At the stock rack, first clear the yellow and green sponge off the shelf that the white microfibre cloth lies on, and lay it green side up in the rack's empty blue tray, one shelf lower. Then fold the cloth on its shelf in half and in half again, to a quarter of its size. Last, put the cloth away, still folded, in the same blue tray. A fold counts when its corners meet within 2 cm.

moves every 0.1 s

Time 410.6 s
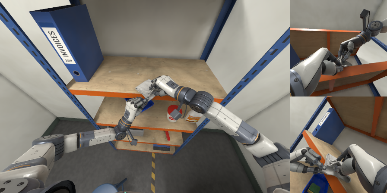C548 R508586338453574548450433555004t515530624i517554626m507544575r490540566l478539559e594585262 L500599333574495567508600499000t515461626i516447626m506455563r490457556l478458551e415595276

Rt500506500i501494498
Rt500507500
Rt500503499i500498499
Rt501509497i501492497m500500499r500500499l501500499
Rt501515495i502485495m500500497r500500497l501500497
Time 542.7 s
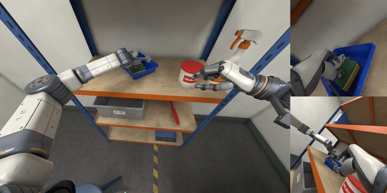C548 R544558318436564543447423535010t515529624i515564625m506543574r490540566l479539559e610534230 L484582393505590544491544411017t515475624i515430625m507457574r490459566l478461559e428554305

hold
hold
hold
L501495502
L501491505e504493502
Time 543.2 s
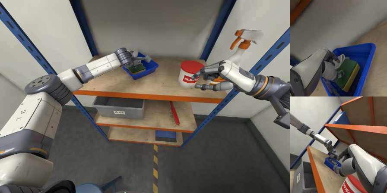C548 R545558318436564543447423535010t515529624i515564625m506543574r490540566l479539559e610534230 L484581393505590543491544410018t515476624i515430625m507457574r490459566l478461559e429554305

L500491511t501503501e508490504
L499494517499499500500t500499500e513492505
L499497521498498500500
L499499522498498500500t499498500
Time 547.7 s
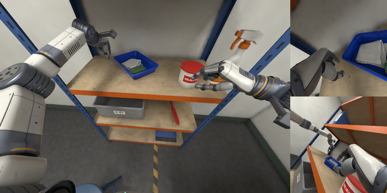C548 R544558318436564543447423535010t515529624i515564625m506543574r490540566l479539559e610534230 L443571399500597522503522403017t515476624i515430625m507457574r490459566l478461559e422544302

L491500501
L498500500
hold
hold
L502501498500494500500
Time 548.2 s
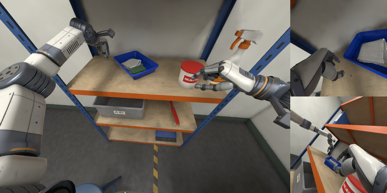C548 R544558318436564543447423535010t515529624i515564625m506543574r490540566l479539559e610534230 L440571399500598521504521402017t515476624i515430625m507457574r490459566l478461559e423543302

L504502496499487500500
L506503495498484500500
L507504495497483499500
L506503496498482499500
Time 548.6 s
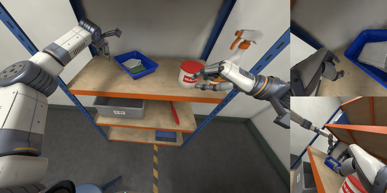C548 R544558318436564543447423535010t515529624i515564625m506543574r490540566l479539559e610534230 L442572398497598519522519404017t515476624i515430625m507457574r490459566l478461559e425542303

L506502495498482500500
L506503495498483500500
L506503495498483499500
L505503496498485499500
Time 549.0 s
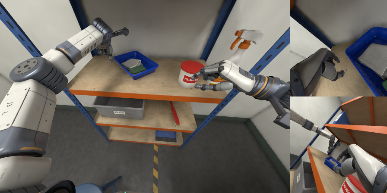C548 R544558318436564543447423535010t515529624i515564625m506543574r490540566l479539559e610534230 L445573395493599514549515414017t515476624i515430625m507457574r490459566l478461559e432541306

L504502497498488500500
L503501498499493500500
hold
hold
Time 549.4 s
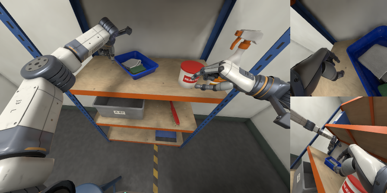C548 R545558318436564543447423535010t515529624i515564625m506543574r490540566l479539559e610534230 L446574394492599512559514420017t515476624i515430625m507457574r490459566l478461559e437541307

hold
L501498491502507501500
L502495481504513502500e460498486
L501492475505516502500e456499482
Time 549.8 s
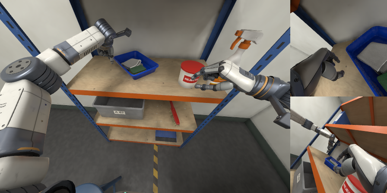C548 R545558318436564543447423535010t515529624i515564625m506543574r490540566l479539559e610534230 L447572390492598516551518416017t515476624i515430625m507457574r490459566l478461559e428541304

L503491474505517502500e460501480
L503492473505518502500
L503492473505518502500
L504492474504518502500
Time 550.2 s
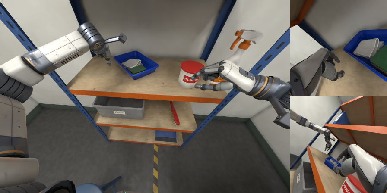C548 R545558318436564543447423535010t515529624i515564625m506543574r490540566l479539559e610534230 L448568378494596527524527407017t515476624i515430625m507457574r490459566l478461559e412542296

L505492474505518502500
L506492472505518501500
L506492470505517499500
L507493470505517499500
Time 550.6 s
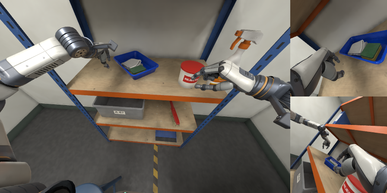C548 R544558318436564543447423535010t515529624i515564625m506543574r490540566l479539559e610534230 L451564367501594535499535406017t515476624i515430625m507457574r490459566l478461559e401544285

L508493470506518499500
L509493470506518498500
L509493470505518498500
L509493470505517499500
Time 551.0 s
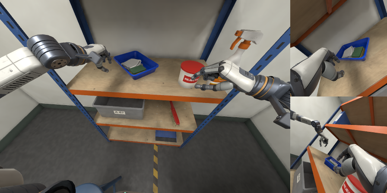C548 R545558318436564543447423535010t515529624i515564625m506543574r490540566l479539559e610534230 L455561354513590542476544413017t515476624i515430625m507457574r490459566l478461559e392546273

L508494471505517499500
L507494475505515498500
L506495481504512498500
L504498490502507499500
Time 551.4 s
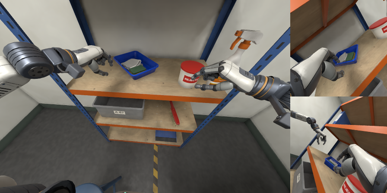C548 R545558318436564543447423535010t515529624i515564625m506543574r490540566l479539559e610534230 L459558344523586545460550423017t515476624i515430625m507457574r490459566l478461559e388547263

L501500497
hold
hold
hold
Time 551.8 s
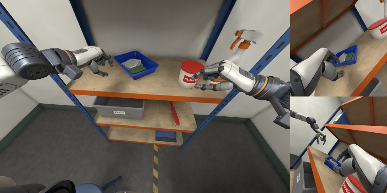C548 R544558318436564543447423535010t515529624i515564625m506543574r490540566l479539559e610534230 L459558344524586544460550424017t515476624i515430625m507457574r490459566l478461559e388547262

hold
hold
hold
hold
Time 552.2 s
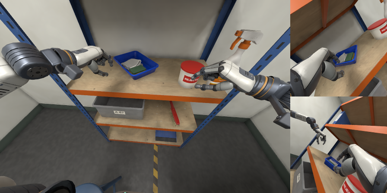C548 R544558318436564543447423535010t515529624i515564625m506543574r490540566l479539559e610534230 L459558344524586544460550424017t515476624i515430625m507457574r490459566l478461559e388547262

done
